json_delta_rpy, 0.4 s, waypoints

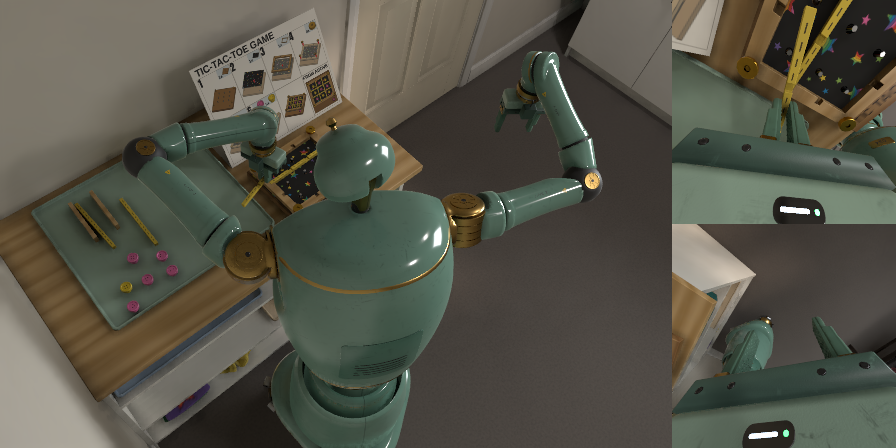R 405 -509 203, 0 0 -100, -17 -99 0, 75. L 454 157 87, 0 1 -100, -68 -73 -1, 9. Base. Camera -499 257 1386, 50 -17 -85, -23 -97 5

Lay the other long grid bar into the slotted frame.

{"right": {"position": {"x": 0.0, "y": 0.0, "z": 0.1}, "rotation": {"roll": 0.1, "pitch": 0.0, "yaw": 0.0}}, "left": {"position": {"x": 10.0, "y": -90.2, "z": -0.8}, "rotation": {"roll": -0.5, "pitch": -0.2, "yaw": -11.5}, "grip": 0.06}, "base": {"forward": 0.0, "left": 0.1, "turn_left": 0.0}}
